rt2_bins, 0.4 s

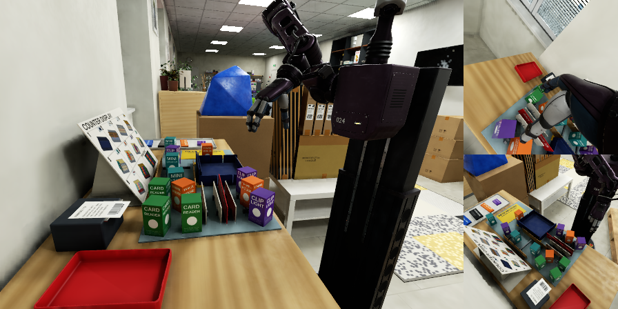R 455 30 289, 0 0 -100, 100 0 0, 81, tips 13 -11 103, 20 89 104, 5 89 105, -8 33 56, -18 33 50. Base. Camera 781 471 386, -43 -85 -30, -90 44 4

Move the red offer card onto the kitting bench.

0 136 114 123 137 128 125 0 128 128 128 128 128 128 128 128 128 128 128 128 128 128 128 128 128 128
